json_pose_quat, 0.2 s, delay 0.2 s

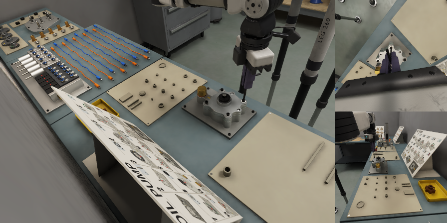R 525 194 124, 0 -2 -100, 36 93 -2, 4. Base. Camera 923 521 527, -28 -65 -71, -85 51 -13
{"arm": {"position": [0.525, 0.194, 0.124], "rotation": [0.000, -0.185, -0.983, 0.009], "gripper": 0.004}, "base": [0.000, 0.000, 0.000]}

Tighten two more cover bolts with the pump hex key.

{"arm": {"position": [0.525, 0.194, 0.122], "rotation": [0.004, -0.224, -0.974, 0.007], "gripper": 0.000}}
